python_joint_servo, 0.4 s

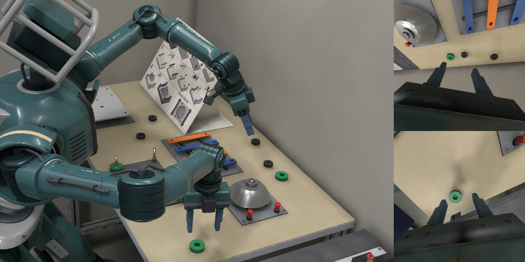R joints 106 33 -111 103 -80 75 -33, 450 -124 64, 1 0 -100, 99 16 1, 60. L joints 122 41 -123 92 -85 62 49, 583 235 162, 42 1 -91, -1 100 0, 60. Torso joints 353. Base. Camera 374 -1254 1002, 3 86 -50, 100 0 6
right.servo_j([1.842, 0.574, -1.934, 1.790, -1.395, 1.316, -0.583])
right.gripper.move(0.060)
left.servo_j([2.131, 0.714, -2.149, 1.611, -1.487, 1.080, 0.860])
left.gripper.move(0.060)
torso.move(0.353)
base.move(0.000, 0.000, 0.000)

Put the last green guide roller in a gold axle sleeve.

right.servo_j([1.841, 0.572, -1.934, 1.787, -1.395, 1.318, -0.583])
left.servo_j([2.130, 0.715, -2.149, 1.611, -1.488, 1.078, 0.859])
base.move(0.001, 0.008, -0.072)
